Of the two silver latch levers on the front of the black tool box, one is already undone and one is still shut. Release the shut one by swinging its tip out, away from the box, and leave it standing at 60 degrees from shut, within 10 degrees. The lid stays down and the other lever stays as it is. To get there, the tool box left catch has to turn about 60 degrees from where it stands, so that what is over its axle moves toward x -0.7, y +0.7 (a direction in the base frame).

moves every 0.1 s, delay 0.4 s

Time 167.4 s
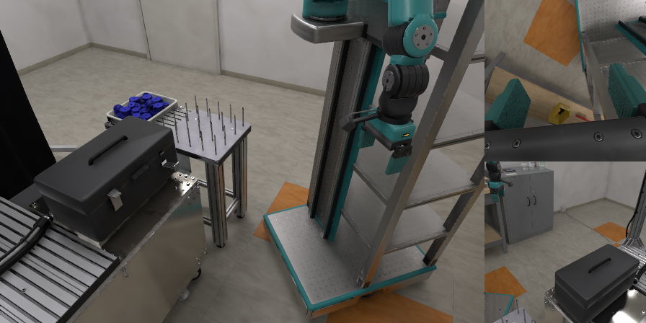C539 R582618400500600500469500595094e577499435

hold
R492499500499501500500
R481499501499503501496
R465498502498505502500
R453499505497507503497
R444498505496508504500
R442498505496509504497
R442497504495509504500
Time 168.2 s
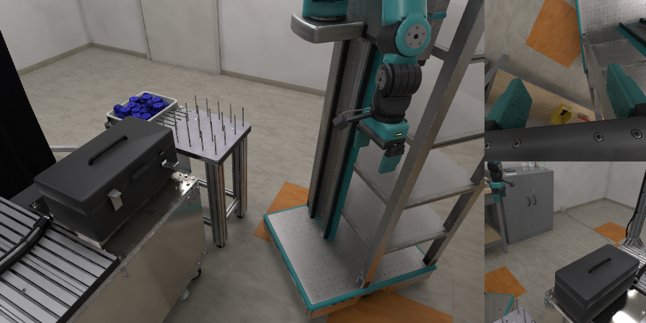C539 R577618400499600499472501596090e574498435

R444499503496508504500
R443499504496508504500
R443500504496508504495
R443499506496509504500
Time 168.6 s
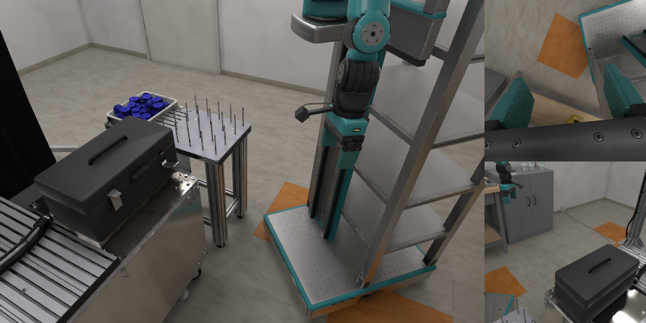C539 R555617402494600494483505598084e562496436

R442499505496509504497
R441500505496509504500
R442502504496508504497
R442501504495508504500
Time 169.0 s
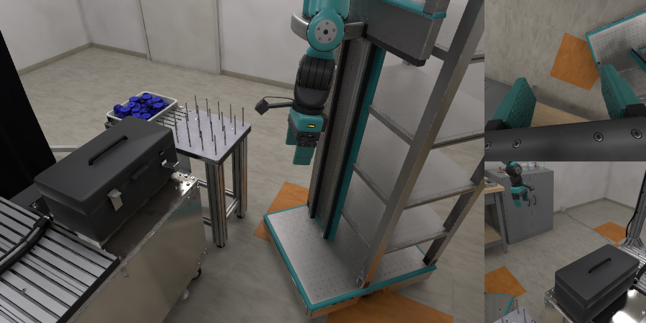C539 R531617403488599489494511599079e548495438

R442499504495509504497
R442497505496509504500
R443498504496508504500
R443498505496508504500
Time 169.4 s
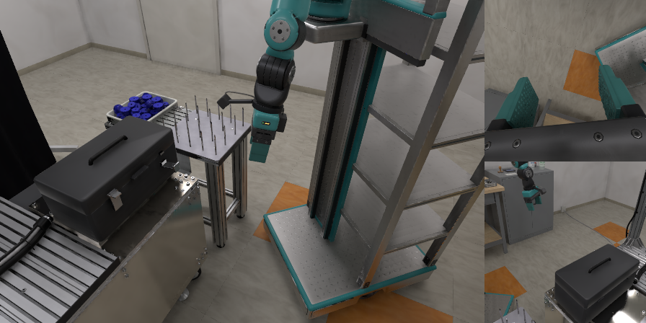C539 R508617405481597485506516599073e534497441

R445499505496509504495
R444497506496509504500
R444497507495509504497
R443497507495508504500
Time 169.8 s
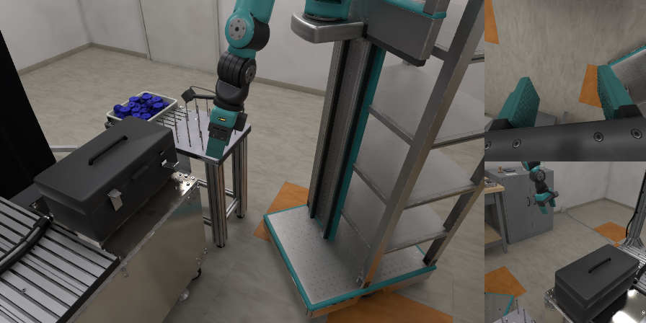C539 R484616407474595482516523596070e522500446

R444499507496508504497
R442499506496508504500
R443499506496509504500
R446498505496508504500
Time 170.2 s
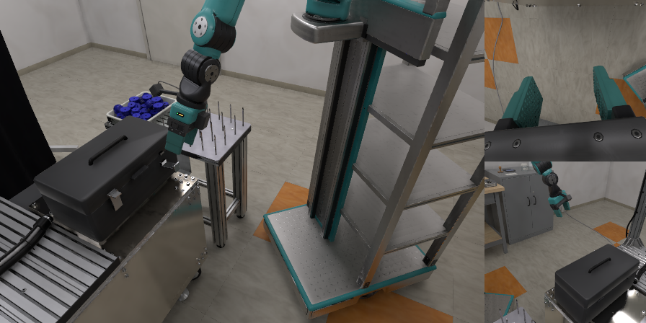C539 R460615410467592480527530591062e511505451

R455498504497507503497
R464498503497505503500
R475499502498504502500
R485499500
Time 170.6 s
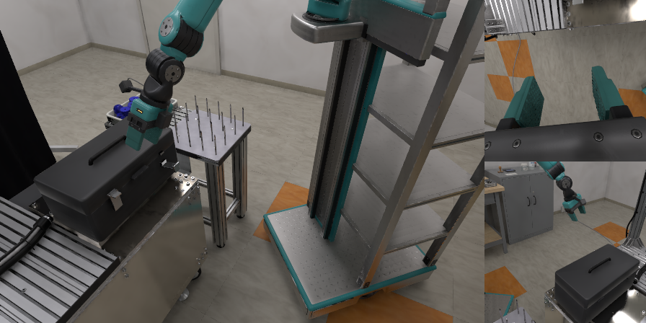C539 R437615412460589479536536586059e501514456

R493499500
R499500500
hold
hold
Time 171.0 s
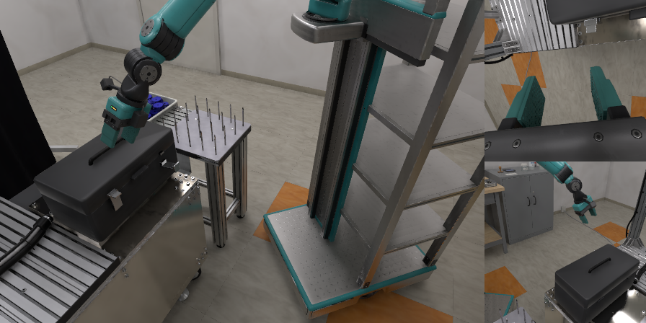C539 R423614413455587479541540582056e496522459

R500502500
R500506500e500505500
R500512500e500511500
R500518500e500517500
R500522500e500521500
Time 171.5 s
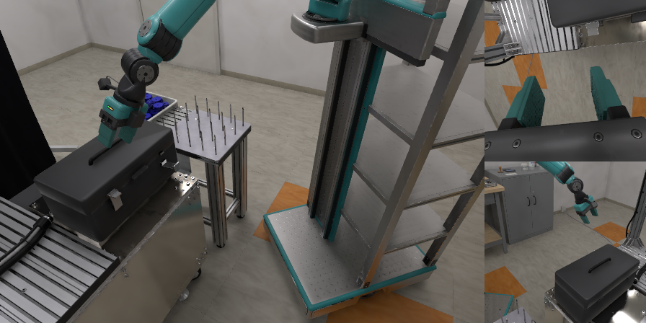C539 R422614413455587479541541582056e496524459

R500522500e500521500
R500519500e500519500
R500517500e500517500
R500517500e500517500
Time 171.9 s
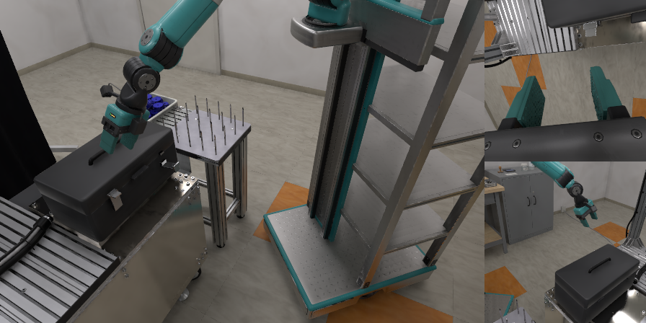C539 R422620413455587479541541582056e495528459

R501517500e500516500
R500514500e501515500
R500517500e501518500
R500521500e500521500
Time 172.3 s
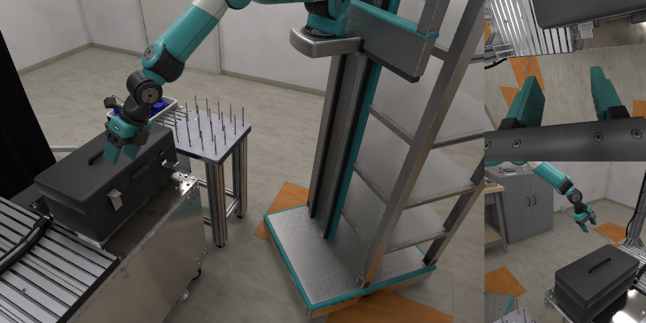C539 R422629413455587479541541582056e495538459

R500521500e500520500
R500518500e500518500
R500517500e500517500
R500517500e500517500
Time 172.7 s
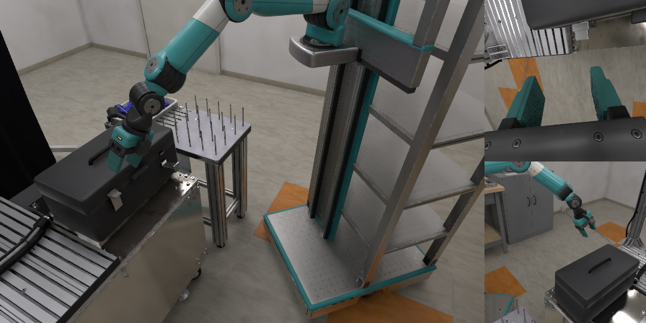C539 R422635413455587479541541582056e495543459

R500517500e500517500
R500517500e500517500
R500516500e501516501
R500519500e500519500
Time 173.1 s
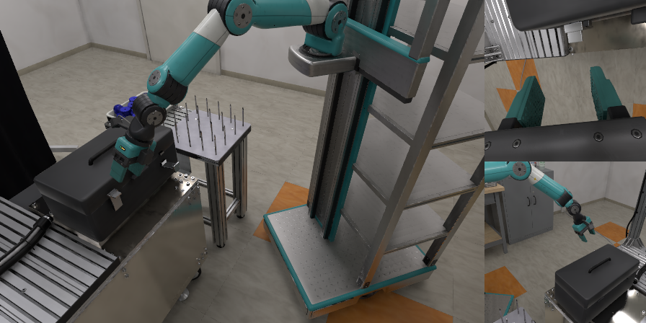C539 R422643413455587479541541582056e495551459

R500518500e500518500
R500518500e501517501
R500516500e501517501
R500516500e502517500
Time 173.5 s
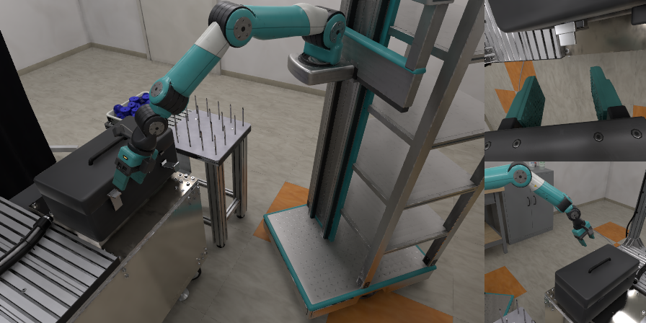C539 R422650413455587479541541582056e495558459

R500510500e501511501
hold
hold
hold
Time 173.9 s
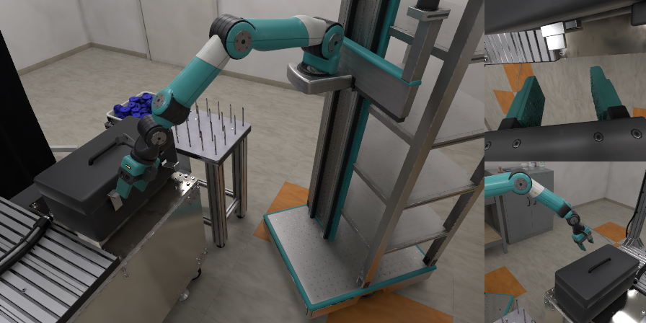C539 R422658413455587479541541582056e495566459

hold
hold
R496503499
R491506498
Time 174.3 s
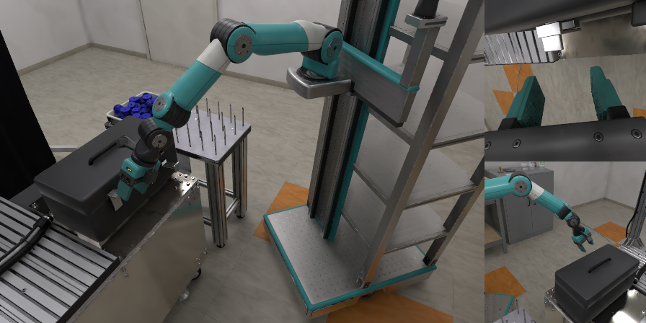C539 R422659413455587479541541582056e496568459

R486510498
R485511499
R485511499
R487509499499500500491
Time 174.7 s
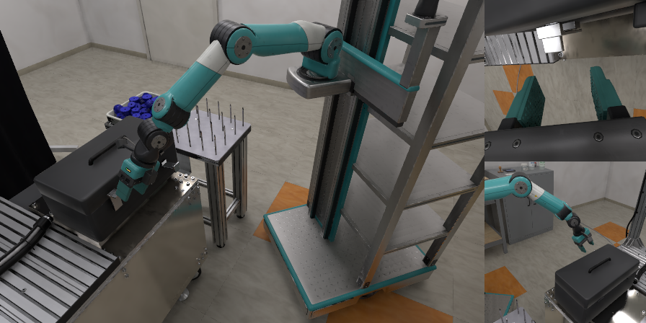C539 R421660413455587479541541582056e495569459

R491507500
R494505501
hold
R498501500
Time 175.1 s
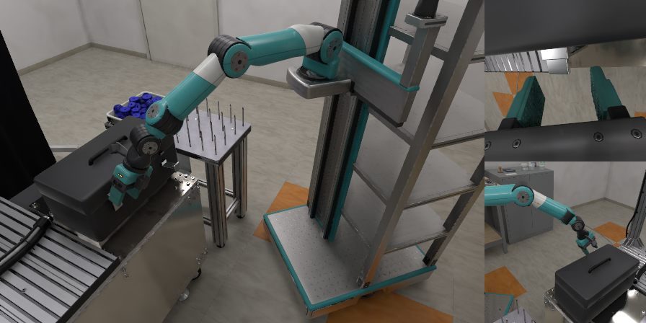C539 R415664412455587479541541582054e493579459

hold
R500501500500500500460
R501500500500500500460
R500500500500500500460
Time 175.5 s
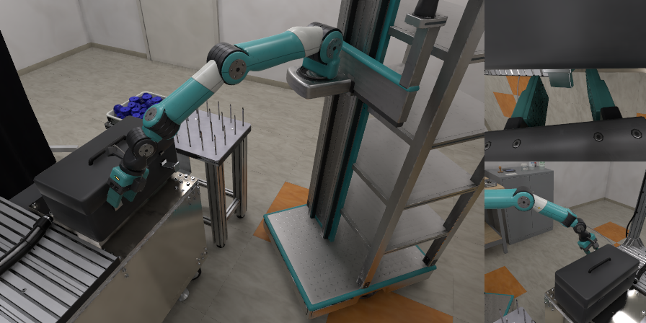C539 R413666412455587479541541582047e492584460

R500500500500500500473
R500500501
hold
R501501500501500502500
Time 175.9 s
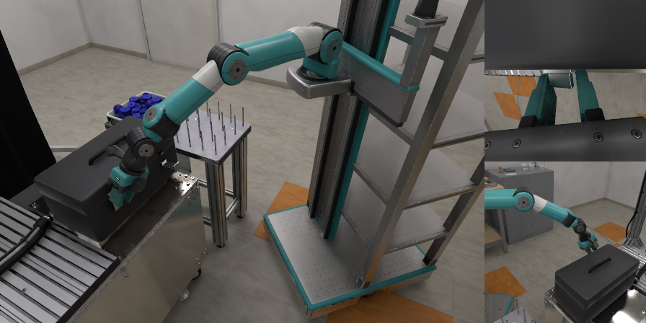C539 R413666412455587478541541582024e492584460

R502502500502500504500
R505504498504500507500
R508506498505500510500
R510509496507500512500
R510512496508501514500
R510515496509501515500
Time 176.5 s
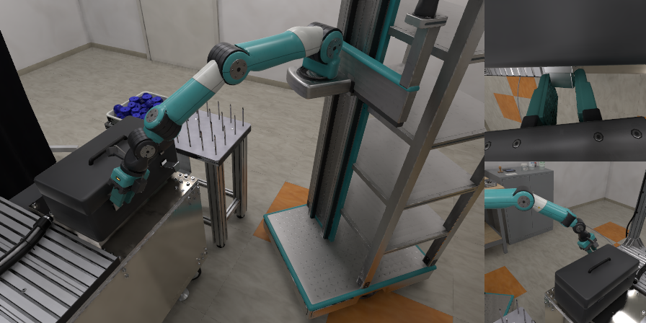C539 R413666412453586479540541582023e493583459

R510516497509502515500
R508517497509502515500
R506518498509502515500
R504517499507502513500
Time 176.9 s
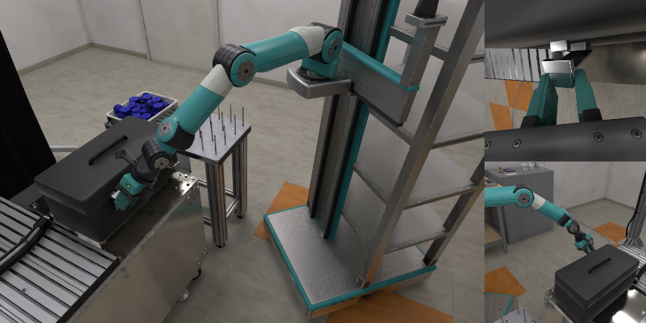C539 R416668411438577486531541586024e497583453

R503513500505502511500
R502508501503502507500
hold
hold
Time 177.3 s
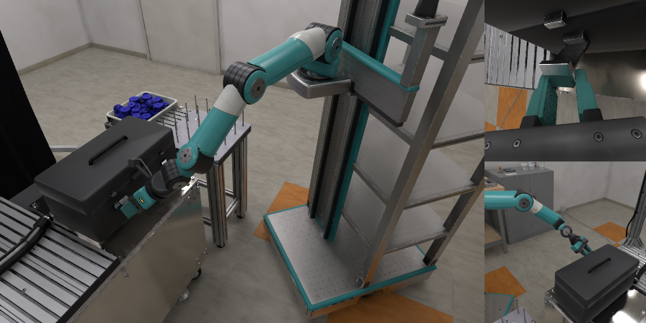C539 R419674409422562494522536591025e504594446

hold
R502502501500501499518
hold
hold
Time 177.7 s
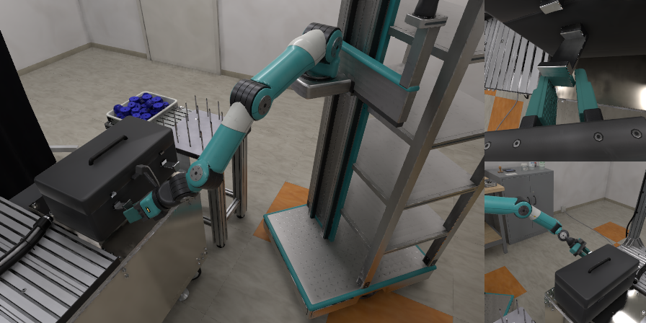C539 R419677409415553498518533592025e508603445

R500500500499501500500
R503498500499500499528
R509495499499500497500
R517488499499499495516
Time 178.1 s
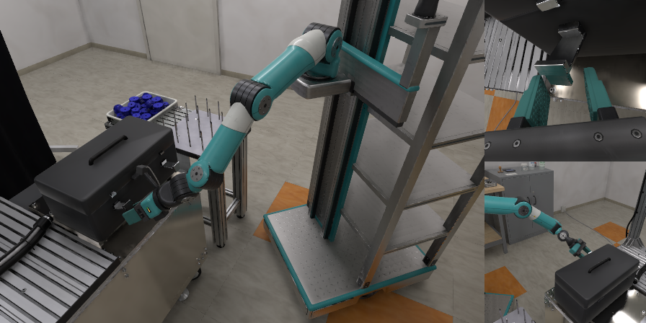C539 R420677409415553498519533593043e508603445

R525483500499498494500
R529477501498497493510
R529475499498497493500
R524477499499498493504
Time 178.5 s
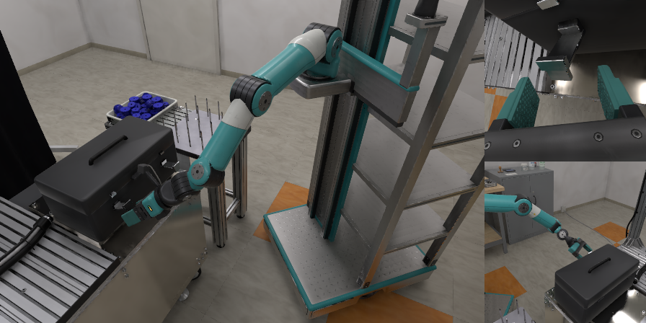C539 R422676409417555498520534592079e508599444

R517482499499499494500
R510486500499499496500
hold
R501499500
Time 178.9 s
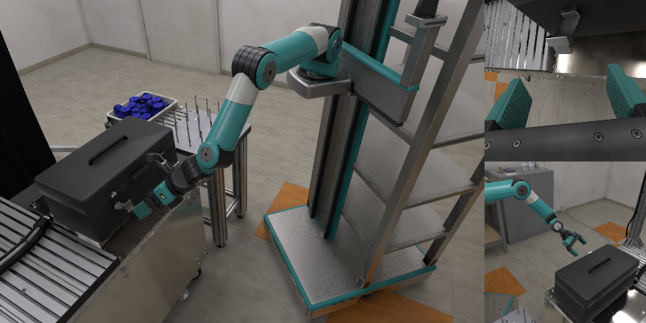C539 R433667409422562493519534592094e509579442

hold
hold
hold
hold
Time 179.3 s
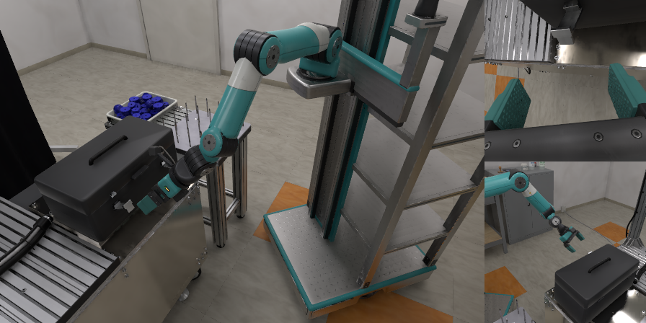C539 R437663409425566492519534592094e511570443

hold
hold
hold
hold
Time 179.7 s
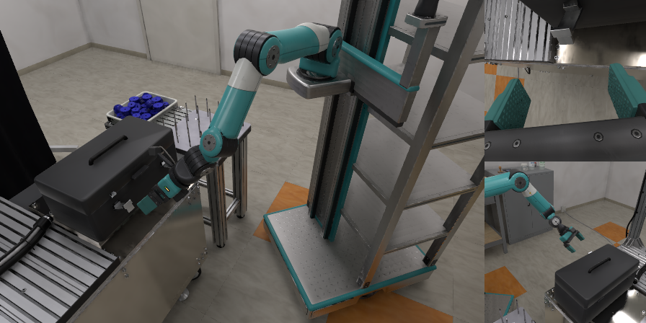C539 R437663409425566492519534592094e511570443

hold
hold
hold
hold
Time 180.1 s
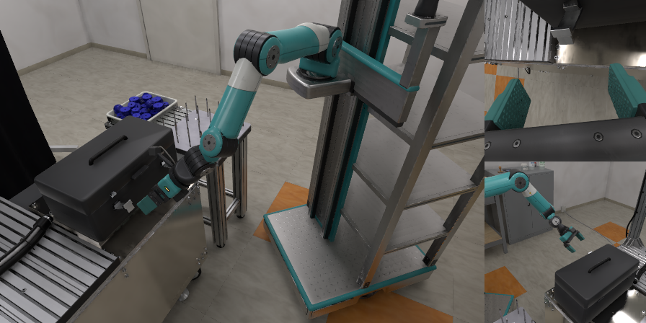C539 R437663409425566492520534592094e511570443

done
